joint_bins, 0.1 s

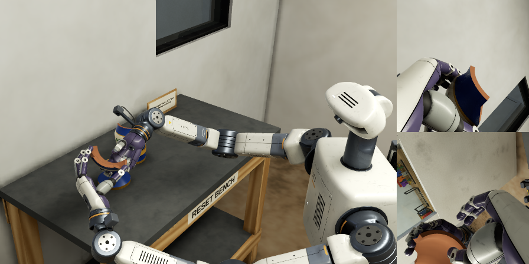R joints 64 37 -37 80 -78 57 -62, 700 -120 1171, 23 92 31, 46 18 -87, 44, tips 15 18 124, 24 76 125, 7 77 125, -10 40 66, -21 39 60. L joints 62 -4 -10 46 126 -58 -6, 700 -37 1224, -38 -84 38, -89 21 -41, 88, tips 15 5 125, 20 -96 126, 4 -99 126, -12 -97 122, -28 -95 107. Torso joints 655. Base. Camera 545 972 1879, -7 -87 -49, -100 6 4

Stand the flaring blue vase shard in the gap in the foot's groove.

128 128 128 128 128 128 128 116 128 128 128 128 128 128 128 128 128 128 128 128 128 128 128 128 128 128 128 128 128 128 194 128 128 128 128 128 128 128 128 128 128 128 128 128 128 128 128 129 129 133
